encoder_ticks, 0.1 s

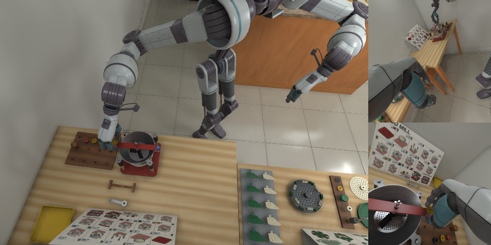R joints -45 22 79 120 47 -74 26, 42 -809 186, -2 0 -100, 42 -91 -1, 19, tips 20 38 152, 34 77 154, 8 77 154. L joints 76 52 -75 133 85 -60 -15, 413 24 225, -2 -2 -100, 2 100 -2, 23, tips 21 -28 153, 22 -88 154, 9 -54 93. Torso joints 545. Base. Camera 552 -855 1113, -36 34 -87, 64 77 3
1541,2296,2946,3418,2587,1200,2342,19,20,38,152,34,77,154,8,77,154,2917,2637,1193,3560,3016,1370,1878,23,21,-28,153,22,-88,154,9,-54,93,545,0,0,2048

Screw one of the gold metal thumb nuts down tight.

1490,2302,2965,3349,2823,1302,2016,25,20,36,153,34,81,154,8,81,154,2918,2637,1193,3559,3015,1369,1879,23,21,-28,153,22,-89,154,9,-54,93,545,0,0,2048
